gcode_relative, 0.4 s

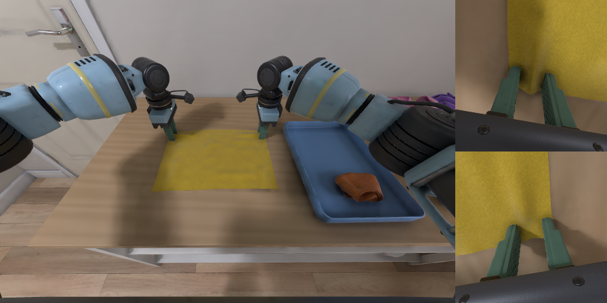R 658 -124 774, 1 0 -100, 100 0 1, 26. L 650 199 774, 1 0 -100, -100 0 -1, 26. Base. Head 0 49. Camera 239 0 1145, 66 0 -75, 0 -100 0

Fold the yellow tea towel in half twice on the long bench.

T1 G91 G1 X-4.4 Y0.6 Z0.0 A0.0 B-0.2 C0.0 S15.1
T2 G91 G1 X-5.2 Y0.6 Z-1.0 A0.0 B0.0 C0.0 S15.8
